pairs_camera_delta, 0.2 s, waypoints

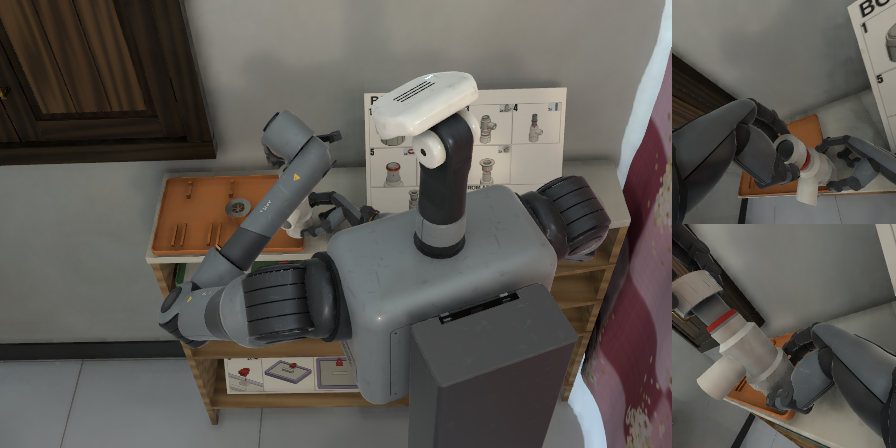R -67 -9 1690, -93 33 18, -14 -75 65, 51, tips 17 12 124, 27 80 125, 6 79 125, -14 42 57. L -91 -106 1575, 7 66 75, 33 70 -64, 41, tips 16 -17 124, 26 -74 124, 6 -74 125, -14 -43 57. Base. Camera 1325, -6 -65 -75

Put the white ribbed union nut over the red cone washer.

R: position x=+0 y=+0 z=+0 grip=-15 thumb thumb_x=+4 thumb_y=+38 thumb_z=-10 index index_x=+0 index_y=-19 index_z=-3 middle middle_x=+0 middle_y=-17 middle_z=-5 ring ring_x=+0 ring_y=-1 ring_z=+0 | L: position x=+0 y=+4 z=+7 grip=-14 thumb thumb_x=+4 thumb_y=-36 thumb_z=-11 index index_x=-2 index_y=+19 index_z=-5 middle middle_x=+0 middle_y=+19 middle_z=-7 ring ring_x=+0 ring_y=+0 ring_z=+0 | base forward=+0 left=+0 turn_left=+0.0
